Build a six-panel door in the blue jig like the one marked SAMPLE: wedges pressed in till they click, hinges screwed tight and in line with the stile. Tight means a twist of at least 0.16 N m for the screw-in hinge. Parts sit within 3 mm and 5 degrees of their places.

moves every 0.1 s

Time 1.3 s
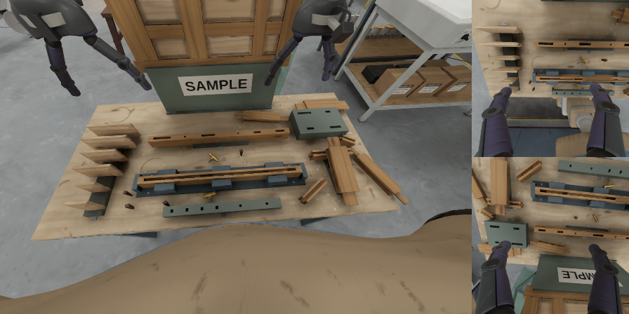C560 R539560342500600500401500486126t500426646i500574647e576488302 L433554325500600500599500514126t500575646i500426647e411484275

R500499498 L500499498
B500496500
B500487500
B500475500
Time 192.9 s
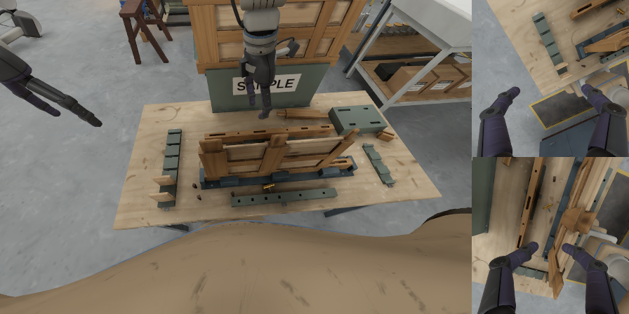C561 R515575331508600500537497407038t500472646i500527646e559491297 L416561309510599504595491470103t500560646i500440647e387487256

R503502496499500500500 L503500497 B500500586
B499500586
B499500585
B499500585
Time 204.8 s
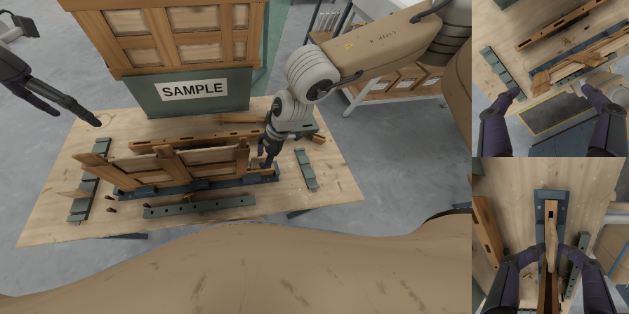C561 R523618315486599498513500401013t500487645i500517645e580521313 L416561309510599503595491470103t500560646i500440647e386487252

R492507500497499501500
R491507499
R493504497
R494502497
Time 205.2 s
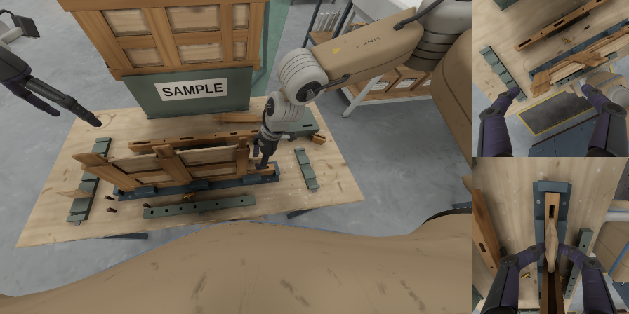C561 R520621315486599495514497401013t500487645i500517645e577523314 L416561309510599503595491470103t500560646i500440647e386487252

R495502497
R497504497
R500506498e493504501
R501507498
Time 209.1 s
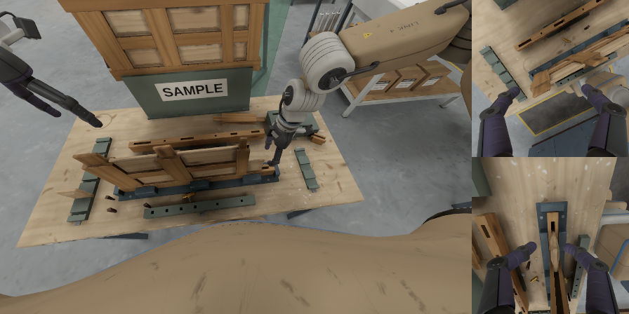C561 R533616320488599496503496400046t500468646i500531647e589519312 L416562309510599503595491470103t500560646i500440647e386487252

R554509520500512496500e526506493
R553511523500511496500e523505493
R551513524500509497500
R550513525500509497500
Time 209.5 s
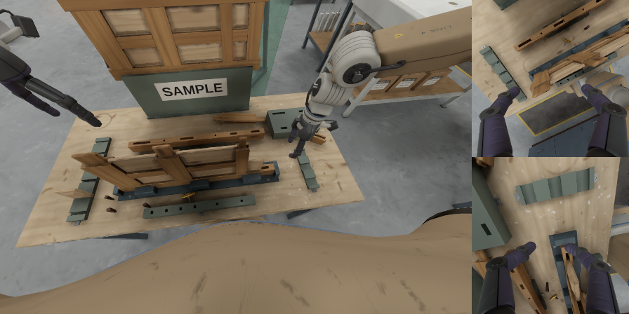C561 R554620330492600497487496401047t500468646i500532647e602521307 L416561309510599504595491470103t500560646i500440647e386487252

R549513525501509497500
R549514525501509497500e505519500
R550514526501509497500e501520502
R548514525501509497500e496523504
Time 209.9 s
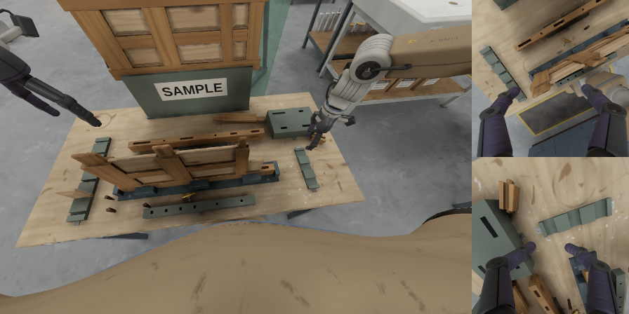C561 R574626341495600497474496403047t500468646i500532647e609526304 L416561309510599504595492470103t500560646i500440647e386487252

R549513525501509497500
R547513523501509497500
R542511521501509496500e479522512
R534509516501508496500e475522515
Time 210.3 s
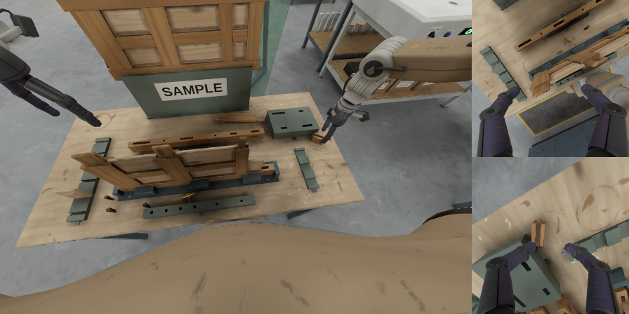C561 R594631352499600498462498407047t500468646i500532647e609532305 L416560309510599504595492470103t500560646i500440647e386487252

R519505507501506498500 L500501497500500500500
hold
L500501496
hold
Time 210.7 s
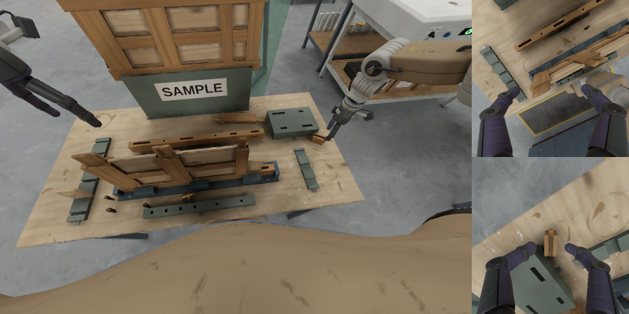C561 R599633355500600499458499409047t500468646i500532647e608535305 L416561309510599504595492470103t500560646i500440647e386487252

hold
hold
R499500496
R498501496
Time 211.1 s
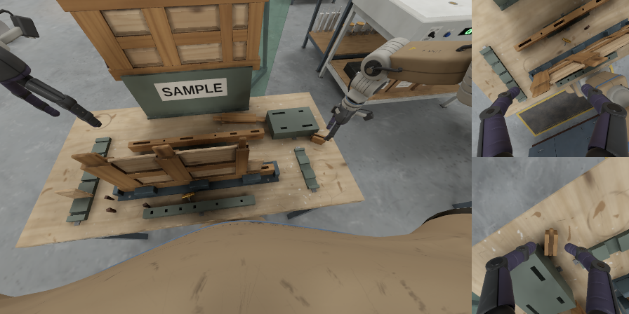C561 R599633356500600499458499409047t500468646i500532647e608535305 L416561309510599504595492470103t500560646i500440647e386487252

hold
hold
hold
R500509493
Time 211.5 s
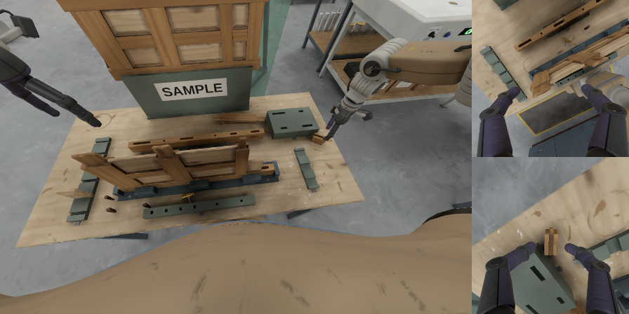C561 R598633356500600499458499409047t500468646i500532647e608535305 L416561309510599504595492470103t500560646i500440647e386487252

R500518493
R500520493
R500517494501499500500
R499515494
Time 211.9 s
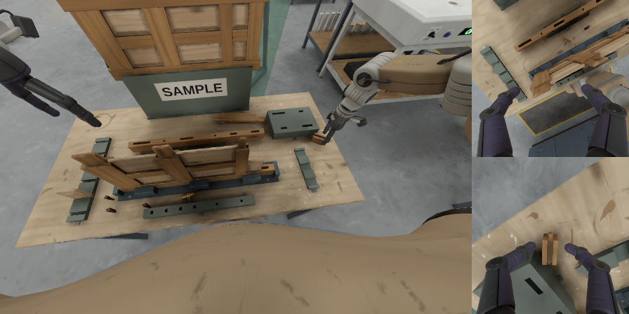C561 R598641355500600500458500409047t500468646i500532647e606539306 L416561309510599504595492470103t500560646i500440647e386487252

R500513494t500505500i500494500
R500508494t500512500i500488500
Ri500488500
Rt500511500i500488500
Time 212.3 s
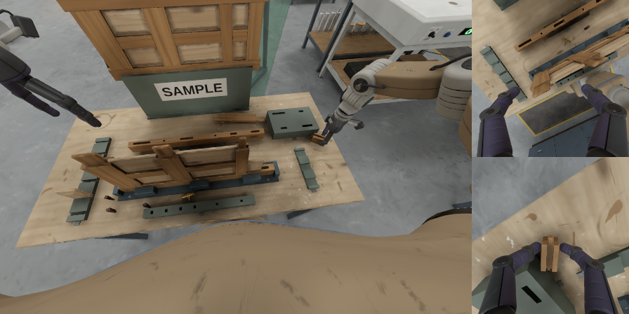C561 R598644355500600500459500409027t500478646i500522647e606542306 L416561309510599504595492470103t500560646i500440647e386487252

Rt500503500i500495499
Rt500511496i500483493
Rt500521490i500469484
R500500495t500527486i500462478
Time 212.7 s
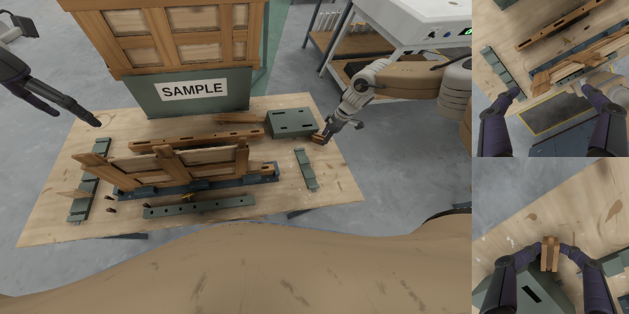C561 R598644355500600500458500409022t500481645i500519646e606542306 L416561309510599504595492470103t500560646i500440647e386487252

R499498495i500463480
R494487492t500526487i500462479
R487476488500498499500
R476472482500495499500
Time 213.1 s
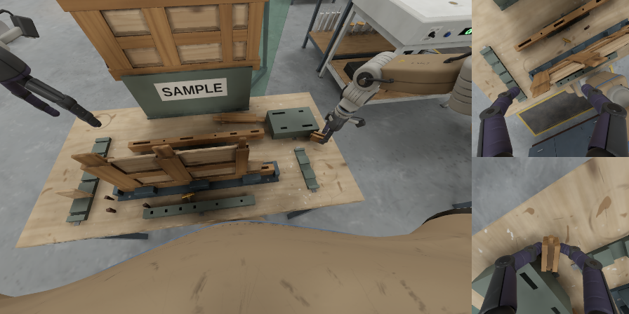C561 R595638353501600501460501408021t500482645i500519646e608538305 L416561309510599504595492470103t500560646i500440647e386487252

R464474477499493500500
R455474473499492500500
R451475471499492500500
R451475469499491500500
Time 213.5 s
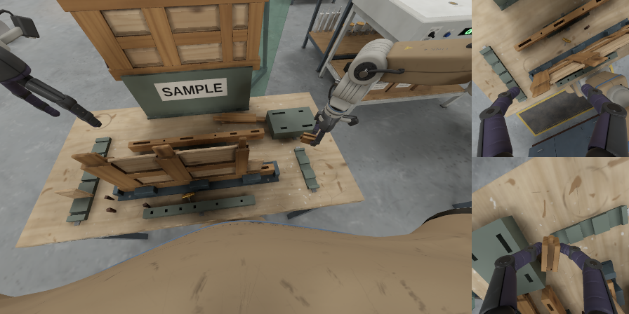C561 R577628343501600501471501404021t500482645i500519646e610532304 L416561309510599504595492470103t500560646i500440647e386487252

R451475469499491500500e475487513
R452475470499491500500
R450475470499491500500
R450475470499491500500e460482515
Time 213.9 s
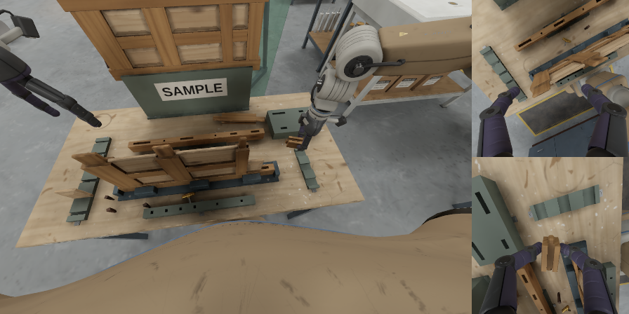C561 R557617332501600501483502401021t500482645i500519646e603526307 L416561309510599504595492470103t500560646i500440647e386487252

R450475470499491500500e456479514
R450477470499490500500e455482512
R450481470498489500500e453481509
R456488474499488500500e455485506
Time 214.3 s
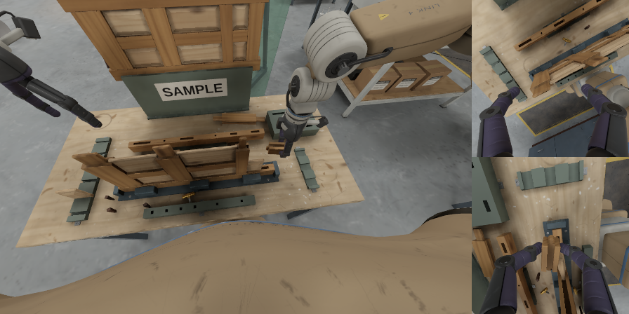C561 R537609321501600501498501400021t500482645i500519646e587516311 L416561309510599504595492470103t500560646i500440647e386487252

R463495478499487500500e461495505
R472501483499488501500e470503504
R480505487499491501500
R490503492500495501500
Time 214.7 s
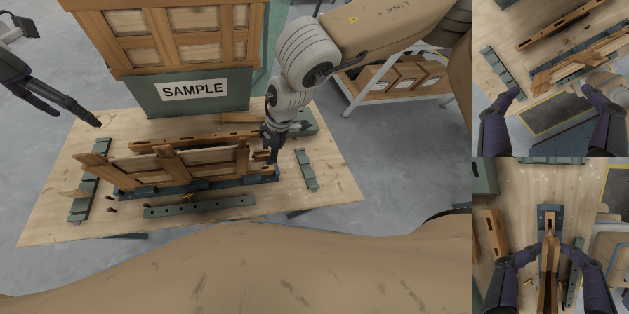C561 R526609315501600500513500401021t500482645i500519646e575514312 L416561309510599504595492470103t500560646i500440647e386487252

R497501496
hold
hold
R499503499499499502500
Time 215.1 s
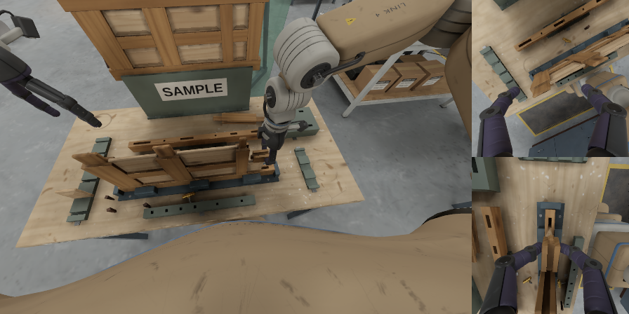C561 R526609315500600500514500401021t500482645i500519646e574514312 L416561309510599504595492470103t500560646i500440647e386487252

R497506501498498503500
R496506500
R495504498
R494503497
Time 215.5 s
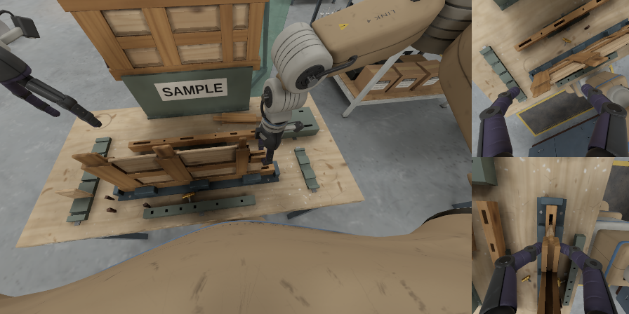C561 R523611315498600499516499401021t500482645i500519646e574516313 L416561309510599504595492470103t500560646i500440647e386487252

R494503497
R497504497
R500505497
R501507497
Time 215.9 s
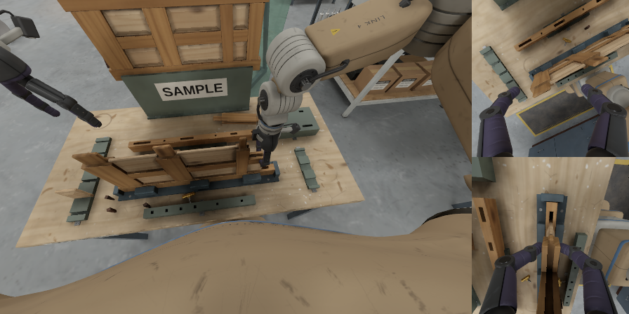C561 R522613315498600499515499401021t500482645i500519646e572518313 L416561309510599504595492470103t500560646i500440647e386487252

R501507498
R501504498
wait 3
Rt500513495i500479492
Rt500501500i500499500
Rt500498500i500502500
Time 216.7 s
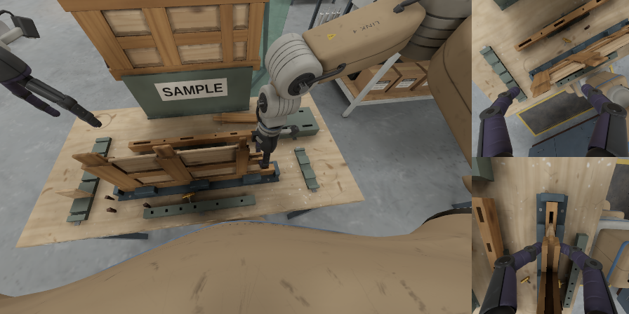C561 R522615315498600499516499401023t500481645i500520646e571519313 L416561309510599504595492470103t500560646i500440647e386487252

Rt500496500i500504500
Rt500490500i500509500
Rt500489500i500510500
Rt500493500i500507500
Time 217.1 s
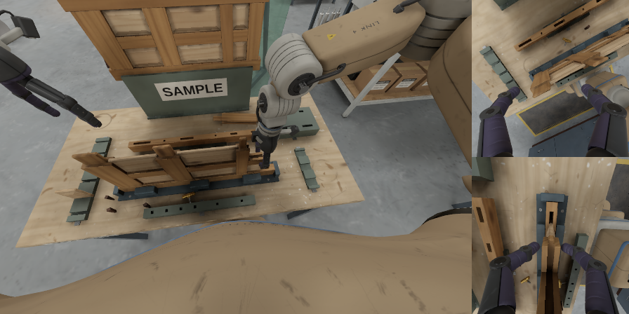C561 R522615315498600499515499401039t500472645i500528646e572519313 L416561309510599504595492470103t500560646i500440647e386487252

Ri500503500
R501499497
hold
R502497498t500500501
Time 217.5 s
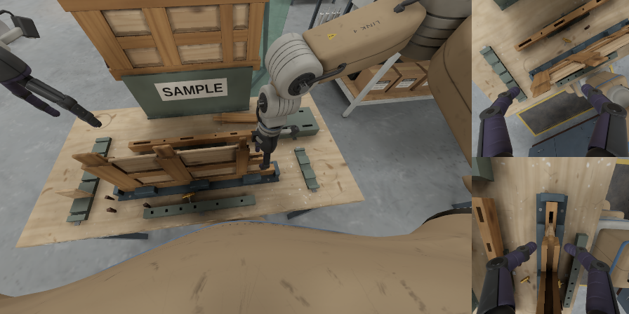C561 R522615315498600499515499401045t500469645i500531646e571519313 L416561309510599504595492470103t500560646i500440647e386487252

R502495498
R502486498
R501474498
R501473498
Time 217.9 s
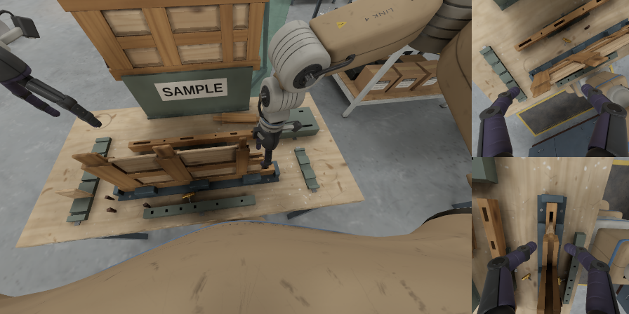C561 R522609315497600499516499401045t500469646i500531646e573515312 L416561309510599504595492470103t500560646i500440647e386487252

R502484498
hold
R501500497
hold
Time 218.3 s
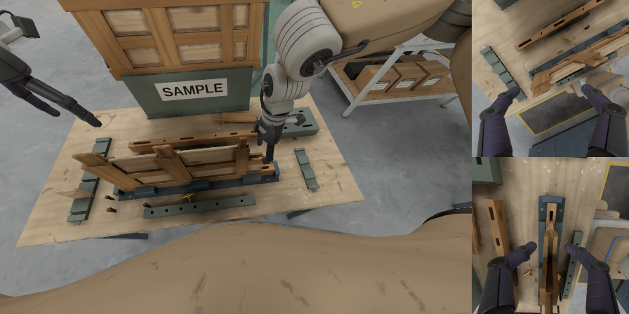C561 R522605316498600499515499401045t500469646i500531646e574512312 L416561309510599504595492470103t500560646i500440647e386487252

R508505504t500488500i500512500
R520513516t500486500i500513500
R531520527
R536524532 L503500498
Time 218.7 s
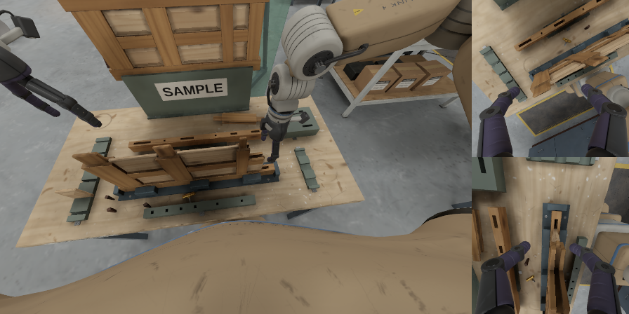C561 R529609322498600498515499401068t500457646i500542647e579515312 L416561309510599504595492470103t500560646i500440647e386487252

R538525533
R538525534e511517502
R530519525
R516509512
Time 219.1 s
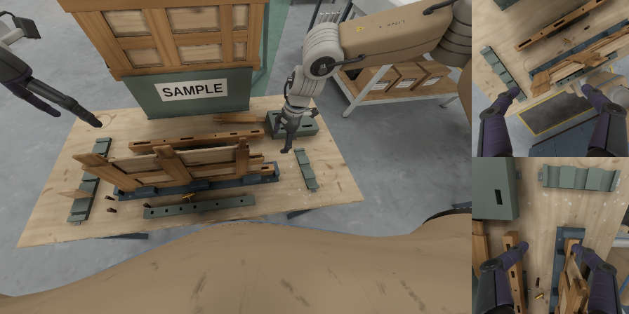C561 R543619336498600498516498401071t500455646i500543646e587521312 L416562309510599504595492470103t500560646i500440647e386487252

hold
hold
hold
hold
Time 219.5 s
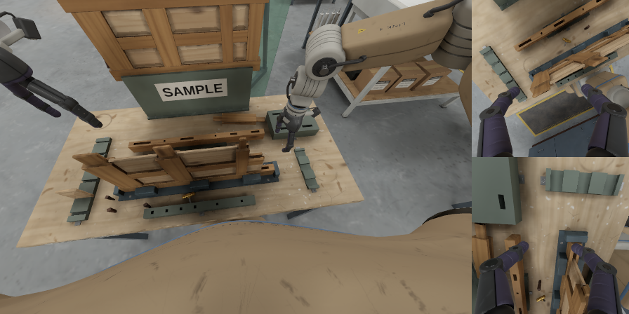C561 R544620337497600499516499401071t500455646i500543646e588521312 L416562309510599504595492470103t500560646i500440647e386487252

hold
R501500496
hold
hold
hold
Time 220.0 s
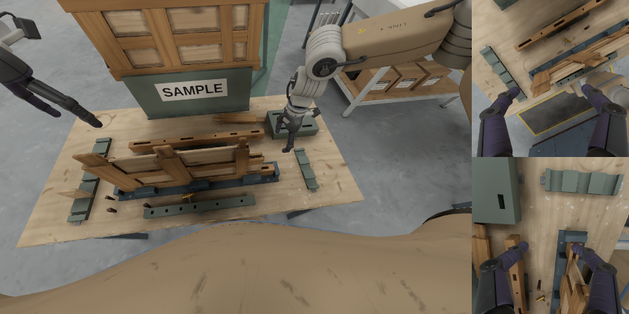C561 R544620336498600499516499401071t500455646i500543646e588521312 L416562309510599504595492470103t500560646i500440647e386487252

B500499503
B502496515
B505491532
B507487548
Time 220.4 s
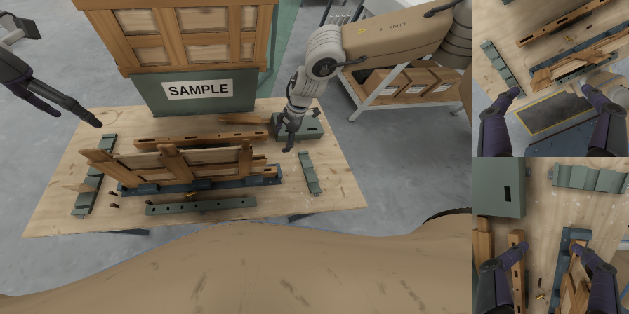C561 R544620337498600499516499401071t500455646i500543646e589521311 L416562310510599504595492470103t500560646i500440647e386487254

B509485560
B511484567
B511483570
B511483568
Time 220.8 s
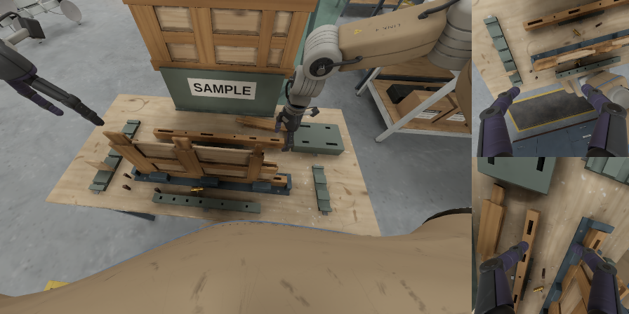C560 R543620340497600499516499401071t500455646i500543646e588522314 L415561312510599504595492470103t500560646i500440647e386487261

R500501504 L500501504 B510484562
B508488550
B506491535
B503495517
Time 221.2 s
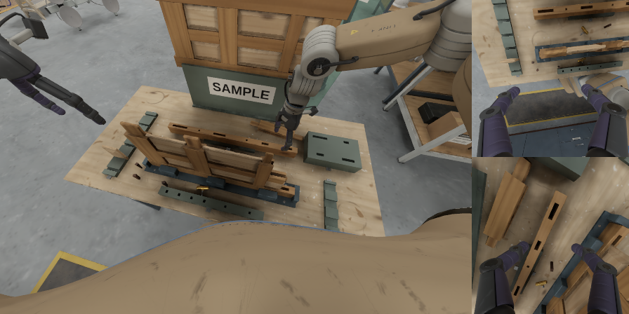C560 R543620340498600498515499401071t500455646i500543646e585522316 L415562313510599503595491470103t500560646i500440647e387487259

hold
hold
hold
hold
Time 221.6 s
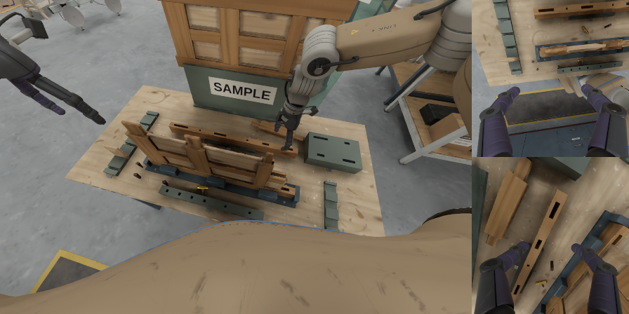C560 R543620341498600499515499401071t500455646i500543646e585522317 L415562313510599504595492470103t500560646i500440647e387487259

R513508512500508500500
R526516524500517499500
R533520531500521499500
R532519532500521499500
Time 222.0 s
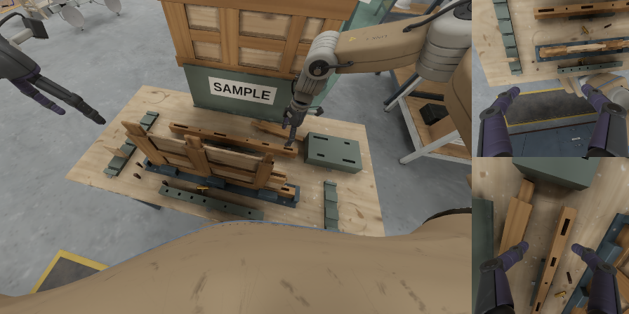C560 R553627351498600498493498400071t500455646i500543646e586527317 L415562313510599504595492470103t500560646i500440647e387487259

R531519532501521499500
R529519531501520499500
R527517528501518499500
R522513523501515499500
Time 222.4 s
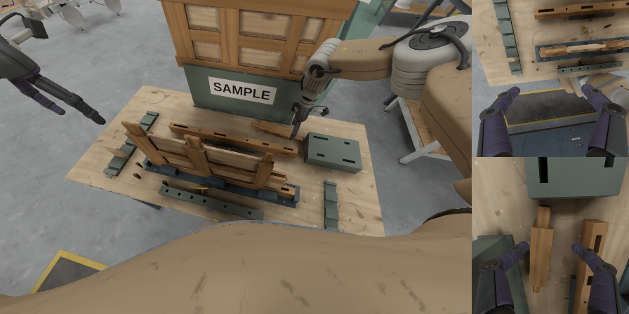C560 R564634363499600498466498406071t500455646i500543646e582536318 L415562313510599504595492470103t500560646i500440647e387487259

R512507513
R504502504501503500500
hold
hold
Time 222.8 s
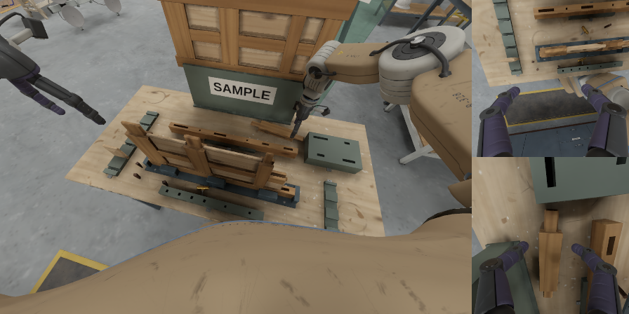C560 R566636366499600499462498408071t500455646i500543646e579540318 L415562313510599504595492470103t500560646i500440647e387487259

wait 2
R500497499
hold
R500497499
R500498498
